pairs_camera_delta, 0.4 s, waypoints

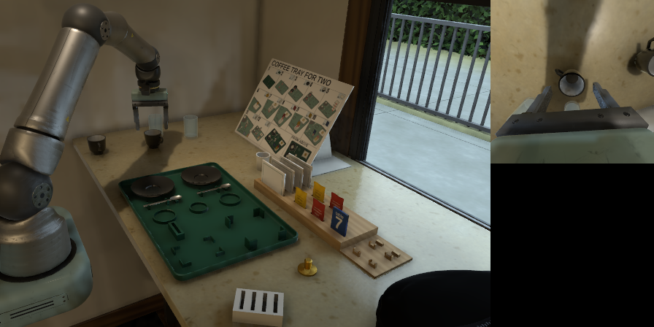R -309 -125 1378, -3 90 43, -98 5 -18, 80. Base. Camera 566, 3 -90 -43

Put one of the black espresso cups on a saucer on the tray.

position x=-1 y=+30 z=+14 | base forward=+0 left=+0 turn_left=+0.0
